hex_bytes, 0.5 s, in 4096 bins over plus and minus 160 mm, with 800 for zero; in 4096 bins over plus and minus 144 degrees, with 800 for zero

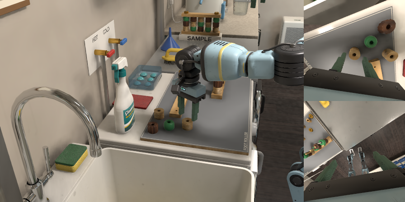R 473 336 1512, 0 100 0, 60 0 80, 110. L 106 591 973, 0 100 0, -67 0 74, 50. Base. Camera 1509, -2 48 88, 100 3 0

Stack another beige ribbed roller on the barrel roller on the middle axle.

80080080080080080000080F7FC8CE8008008008BC800800800
